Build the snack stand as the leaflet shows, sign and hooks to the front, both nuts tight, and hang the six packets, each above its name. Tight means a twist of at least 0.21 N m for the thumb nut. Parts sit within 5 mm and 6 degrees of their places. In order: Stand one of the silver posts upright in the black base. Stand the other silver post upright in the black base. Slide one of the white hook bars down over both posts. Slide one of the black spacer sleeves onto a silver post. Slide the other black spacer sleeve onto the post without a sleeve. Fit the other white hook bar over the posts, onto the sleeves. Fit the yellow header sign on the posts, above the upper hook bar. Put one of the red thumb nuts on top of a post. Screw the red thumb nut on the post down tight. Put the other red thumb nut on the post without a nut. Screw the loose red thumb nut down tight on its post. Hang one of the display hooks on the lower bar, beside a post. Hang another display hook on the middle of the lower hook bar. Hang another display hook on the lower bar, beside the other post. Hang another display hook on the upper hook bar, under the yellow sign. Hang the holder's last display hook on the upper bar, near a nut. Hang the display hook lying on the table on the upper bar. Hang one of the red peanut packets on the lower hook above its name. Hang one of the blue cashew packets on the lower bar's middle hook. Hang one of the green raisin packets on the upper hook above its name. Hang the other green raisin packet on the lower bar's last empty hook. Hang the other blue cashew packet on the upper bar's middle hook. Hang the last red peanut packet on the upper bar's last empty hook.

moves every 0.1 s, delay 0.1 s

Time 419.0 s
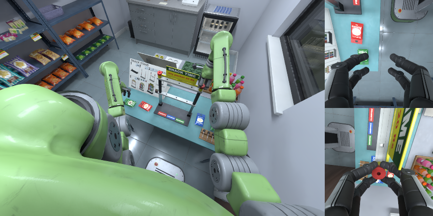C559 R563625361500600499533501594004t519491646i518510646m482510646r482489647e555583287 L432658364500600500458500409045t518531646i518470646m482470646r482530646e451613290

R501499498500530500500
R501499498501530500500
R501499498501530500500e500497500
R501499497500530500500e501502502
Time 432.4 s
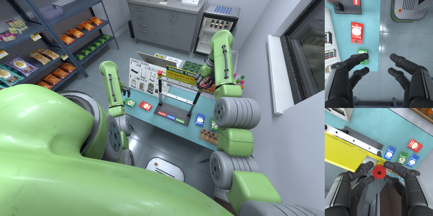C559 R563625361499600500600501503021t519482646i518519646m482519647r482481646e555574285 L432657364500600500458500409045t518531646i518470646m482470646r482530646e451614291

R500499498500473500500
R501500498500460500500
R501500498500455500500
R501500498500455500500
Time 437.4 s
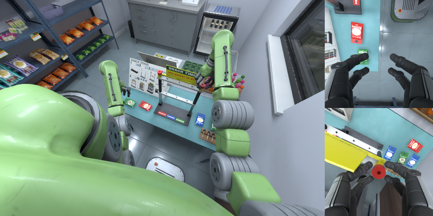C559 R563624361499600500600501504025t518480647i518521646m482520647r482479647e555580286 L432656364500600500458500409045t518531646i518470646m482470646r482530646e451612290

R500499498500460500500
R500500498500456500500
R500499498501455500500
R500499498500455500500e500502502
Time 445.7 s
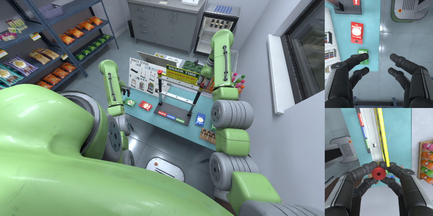C559 R563624361500600499562501578002t519490645i518508645m482509645r482492646e555580286 L432656364500600500458500409045t518531646i518470646m482470646r482530646e451612291

R501498498500530500500e501500502
R501498499501530500500m500492497r500510496e501499502
R501498498501530500500e501499502
R500498498500529500500e500499502
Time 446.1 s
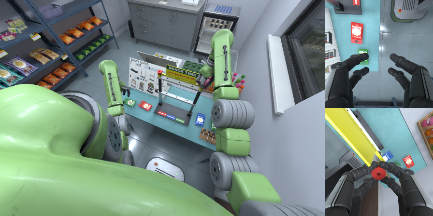C559 R563624361499600500590501544001t519491645i518508646m482509645r482492646e555579286 L432656363500600500458500409045t518531646i518470646m482470646r482530646e451612290

R500498498500529500500e500499502
R500498498500528500500e500500502
R500498498500518500500e500500502
hold
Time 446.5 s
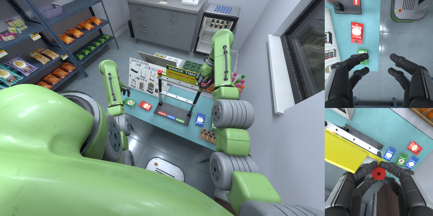C559 R563624361499600500600501505001t519491645i518508646m482509645r482492646e555579286 L432656363500600500458500409045t518531646i518470646m482470646r482530646e451612290

hold
R500498498501500500500
hold
Rt499503499i500493497m500493498r500508497
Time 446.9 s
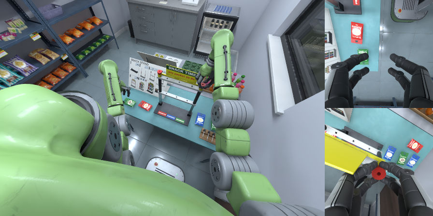C559 R563624361499600500600501503001t519491645i518508646m482509645r482493646e555579286 L432656363500600500458500409045t518531646i518470646m482470646r482530646e451612290

Rt499498500i500500499m500500499r500500499
Rt499492501i500508500m500507500r500492500
Rt499491502i500510501m500510501r500489501
Rt500491501i500511501m500510501r500488501
Rt500496501i500508501m500508502r500493501
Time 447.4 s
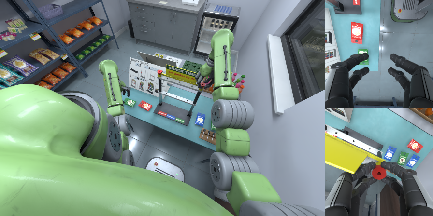C559 R563624361499600500600501503014t518484646i518514646m482514646r482487646e555579286 L432656364500600500458500409045t518531646i518470646m482470646r482530646e451612290

Rt500499500i500503500m500503500r500498500
Ri500499500m500499500
R501500498500490500500
R501500497500473500500
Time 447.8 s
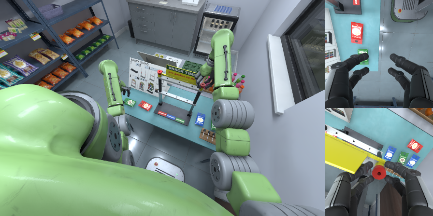C559 R563624361499600500600501503024t518481647i518520647m482520647r482480647e555579286 L432656364500600500458500409045t518531646i518470646m482470646r482530646e451612291

R501499497500460500500
R500499498500456500500
R500499499500455500500
R500500498500455500500e500502503
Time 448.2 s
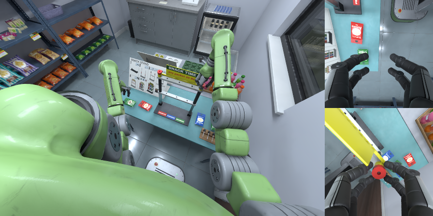C559 R563624361500600500586500551022t518481647i518519647m482519646r482481647e555581287 L432656364500600500458500409045t518531646i518470646m482470646r482530646e451612291

R500499498500455500500e501500501
R500500498500455501500e501500501
R501500498500465501500
R501499498500483500500
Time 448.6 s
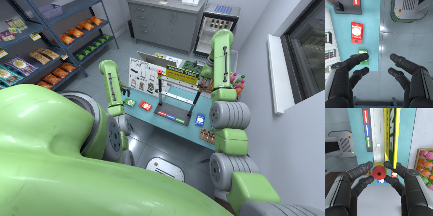C559 R563624361499600500537501593022t518481647i518519647m482519646r482481647e555583287 L432656364500600500458500409045t518531646i518470646m482470646r482530646e451612290

hold
hold
Rt500503500i500497500m500498500r500503500
Rt500505500i500495500m500495500r500505500
Rt500505500i500495500r500505500
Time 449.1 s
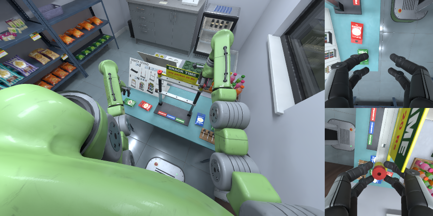C559 R563624361499600499523501597021t518481647i518518647m482518646r482481647e555583287 L432656364500600500458500409045t518531646i518470646m482470646r482530646e451612290

Rt500505500i500495500m500495500r500505500
Rt500505500i500495500m500495500r500505500
Rt500505500i500498500m500495500r500506500
Rt500505500i500500499m500499500r500500499
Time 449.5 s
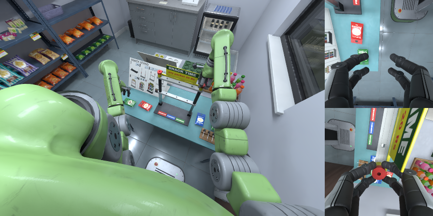C559 R563624361499600499523501597009t518488647i518513647m482513647r482486647e555583287 L432656364500600500458500409045t518531646i518470646m482470646r482530646e451612290

Rt500502499i500494498m500496498r500505498
Rt500505497i500488495m500490495r500511495
Rt500508495i500482493m500484493r500516493
Rt500509496i500485494r500516493
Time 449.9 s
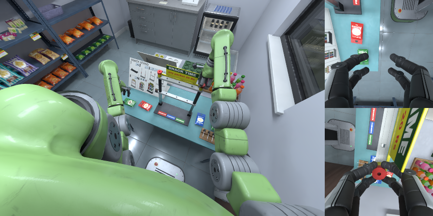C559 R563624361499600499523501597005t518490646i518512646m482512646r482487647e555583287 L432656364500600500458500409045t518531646i518470646m482470646r482530646e451612290

Ri500489495r500516493
R500498498500502500500i500491496
R501498498500512500500
R501498498500523500500m500486494
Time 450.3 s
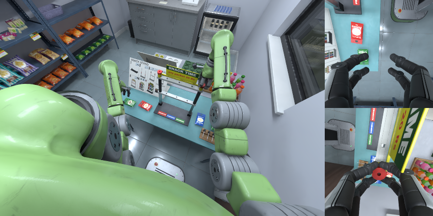C559 R563624361500600499524501597000t519493645i518508645m482510646r482489646e555583287 L432656363500600500458500409045t518531646i518470646m482470646r482530646e451612290

R501498497501528500500
R501498497501530500500
R501498498500530500500
R501498498500529500500e501494502
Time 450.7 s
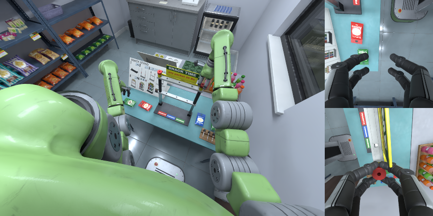C559 R563624361499600500558500582000t519493645i518508645m482510646r482489646e555580286 L432656363500600500458500409045t518531646i518470646m482470646r482530646e451612290

R501498498500529500500t499508496i500487494e501501502 Le500499502
R501498498500530500500e500501502
R501498498500530500500e500499502
R500498498500530500500e500499501
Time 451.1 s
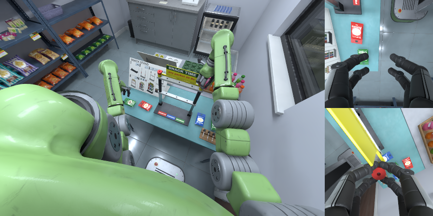C559 R563624361499600500587501550000t519493645i518508645m482509646r482490646e555579286 L432656363500600500458500409045t518531646i518470646m482470646r482530646e451612290

R500498498500529500500e500498501
R501498498500527500500e500500502
R501498498500518500500
hold
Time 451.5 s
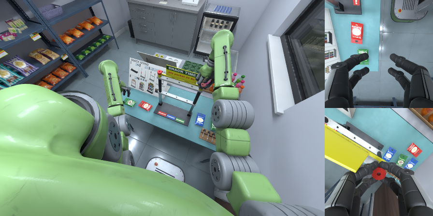C559 R563624361499600500600501510000t519493645i518508645m482509646r482490646e555579286 L432656363500600500458500409045t518531646i518470646m482470646r482530646e451612290

hold
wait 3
R500497497
hold
hold
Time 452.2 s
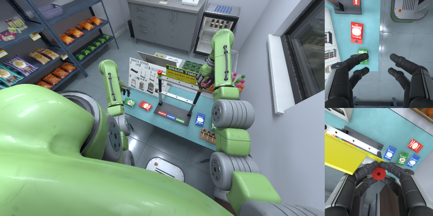C559 R563624361499600500600501504000t519493645i518508645m482509646r482490646e555579286 L432656363500600500458500409045t518531646i518470646m482470646r482530646e451611290

hold
Rt499506497i500490495m500489495r500512495
Rt499499499i500498498m500497498r500504498
Rt499491501i500508501m500507500r500494500
Rt499489501i500511501m500510501r500491501
Rt500489501i500511501m500510501r500491500
Rt500494501i500509501m500507501r500493501
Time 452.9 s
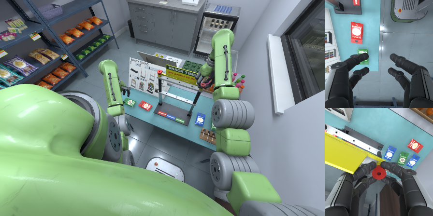C559 R563624361499600500600501504012t518485646i518514646m482514646r482486646e555579286 L432656363500600500458500409045t518531646i518470646m482470646r482530646e451611290

Rt500499500i500503500m500502500r500498500
Ri500499500
R501500498500490500500t500501500i500498500m500499500
R500499498500473500500r500501500
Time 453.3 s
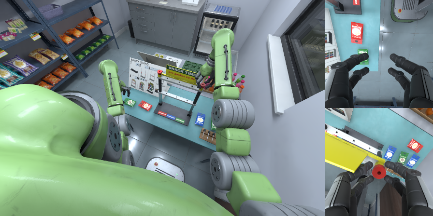C559 R563624361499600500600501504024t518480646i518520646m482520646r482480647e555579286 L432656364500600500458500409045t518531646i518470646m482470646r482530646e451612290

R500499498501460500500
R500499498501456500500
R500499498500456500500
R500499498500455500500
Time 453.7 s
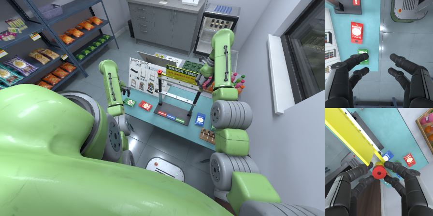C559 R563624361499600500586501551022t518481647i518519646m482519646r482481646e555581287 L432656364500600500458500409045t518531646i518470646m482470646r482530646e451612290

R501499499500455500500e500500502
R501500498500456500500e501498502
R501498498500466500500
R501499498500483500500
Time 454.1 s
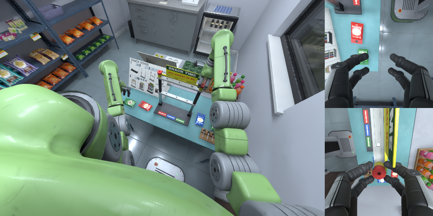C559 R563624361500600500537501593022t518481647i518519646m482519646r482481646e555583287 L432656364500600500458500409045t518531646i518470646m482470646r482530646e451612290

R501499499500495500500
hold
hold
Rt500505500i500495500m500495500r500505500
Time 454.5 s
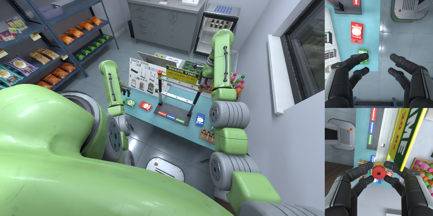C559 R563624361500600499522501597022t518481647i518519646m482519646r482481646e555583288 L432656364500600500458500409045t518531646i518470646m482470646r482530646e451612290

hold
Rt500505500i500495500m500495500r500505500
Rt500505500i500495500m500495500r500505500
R500499498t500505500i500495500m500495500r500505500
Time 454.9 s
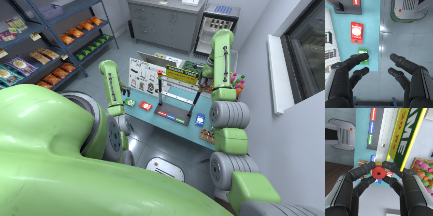C559 R563624361500600499522501597012t518486647i518514646m482514647r482486647e555583287 L432656364500600500458500409045t518531646i518470646m482470646r482530646e451612290

Rt500505500i500495500m500495500r500505500
Rt500502499i500497499m500497499r500503499
Rt500505497i500492496m500491496r500509496
Rt500509495i500486493m500486493r500514493
Ri500486493m500485493r500516492
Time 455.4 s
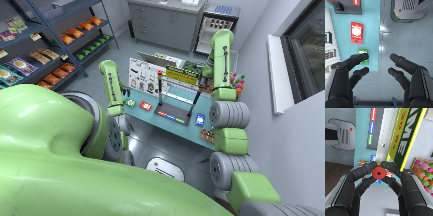C559 R563624361500600499523501597006t518489647i518511647m482512647r482488647e555583288 L432656364500600500458500409045t518531646i518470646m482470646r482530646e451612290

Ri500487494r500515493
hold
R501498497501506500500
R501498497501518500500
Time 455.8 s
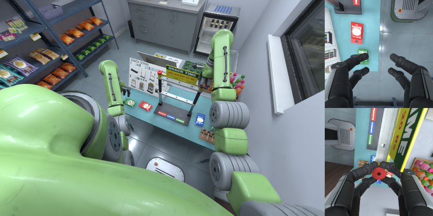C559 R563624361500600499523501597003t519491646i518510646m482511646r482489646e555583287 L432656363500600500458500409045t518531646i518470646m482470646r482530646e451612290

R501498498500527500500
R501498497500530500500
R501498497500530500500
R501498498500530500500
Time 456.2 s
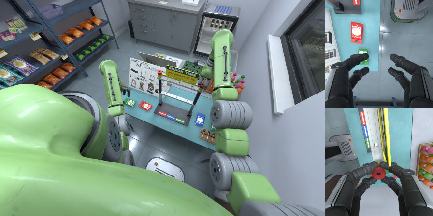C559 R563624361500600499558501582003t519491645i518510645m482511646r482489646e555581286 L432656363500600500458500409045t518531646i518470646m482470646r482530646e451612290

R501498498500529500500
R501498498501529500500
R500498498501530500500
R500498497500530500500
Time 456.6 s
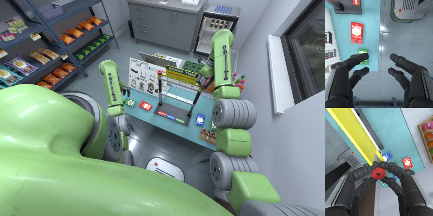C559 R563624361500600500587500550000t519493645i518508645m482510646r482489646e555577285 L432656363500600500458500409045t518531646i518470646m482470646r482530646e451612290

R500498498500529500500
R499498498501529500500e500493501 Le499505503
R499498498501523500500
R500498498500512500500
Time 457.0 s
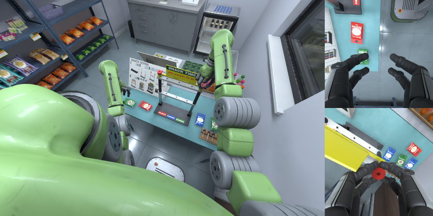C559 R563624361500600500600500509000t519493645i518508645m482510646r482489646e555574285 L432656363500600500458500409045t518531646i518470646m482470646r482530646e451612290

hold
hold
Re500524505
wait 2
Rt499504498i500491496m500489495r500512495
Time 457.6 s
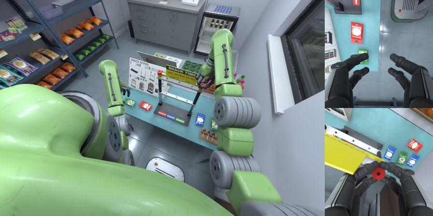C559 R563624361500600500600500503000t519493645i518508645m482510646r482489646e555573285 L432656363500600500458500409045t518531646i518470646m482470646r482530646e451613290

Rt499498500i500499499m500496498r500504498
Rt499491502i500508501m500505500r500495500
Rt499489502i500511502m500508501r500492501
Rt499489502i500511502m500509501r500492501
Rt500493501i500506501m500506501
Rt500498500i500502500m500502500r500498500
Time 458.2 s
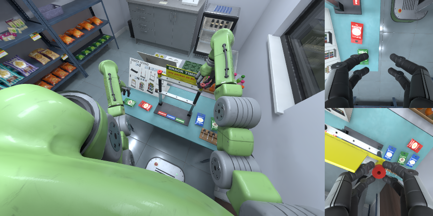C559 R563624361500600500600500503019t518482647i518517647m482517647r482482647e555573285 L432656364500600500458500409045t518531646i518470646m482470646r482530646e451613291

hold
R501500498500490500500t500501500e501510503 Le500499501
R501500498500473500500t500501500
R501500497500460500500
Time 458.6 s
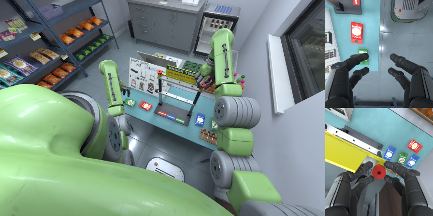C559 R563623361500600500600500508023t518480647i518519647m482519647r482481647e555574285 L432656364500600500458500409045t518531646i518470646m482470646r482530646e451612291

R501498497501455501500
R501499498500455501500
R501499498500455500500
R501499498500455500500
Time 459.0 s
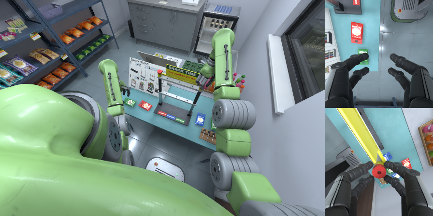C559 R563623361499600500576501564023t518481647i518519647m482519647r482481647e555578286 L432655364500600500458500409045t518531646i518470646m482470646r482530646e451612291

R500500498500456500500
R500500498500465500500
R500499498500482500500
R501499498
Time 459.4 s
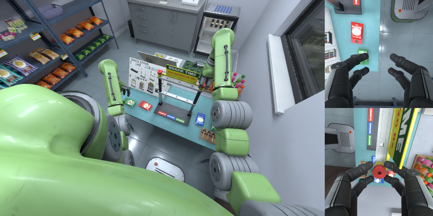C559 R563623361500600499526501597023t518481647i518519647m482519647r482481647e555581287 L432655364500600500458500409045t518531646i518470646m482470646r482530646e451612291

hold
hold
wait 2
R501500499
hold
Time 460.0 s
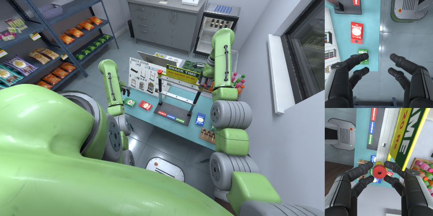C559 R563623361500600499522501598023t518481647i518519647m482519647r482481647e555581287 L432655364500600500458500409045t518531646i518470646m482470646r482530646e451612291

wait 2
Rt500503500i500497500m500497500r500503500
Rt500506500i500495500m500495500r500505500
Ri500495500m500495500r500505500
R500500498t500506500i500495500m500495500r500505500
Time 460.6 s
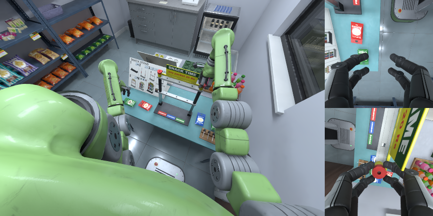C559 R563623361500600499522501598016t518485647i518516647m482516647r482484647e555581287 L432655364500600500458500409045t518531646i518470646m482470646r482530646e451612291

Rt500506500i500494500m500495500r500505500
Rt500500499i500494500m500495500r500505500
R501499498500502500500i500494500m500494500r500506500
R501499498500512500500i500493499m500494499r500506499e501501501 Le500499501
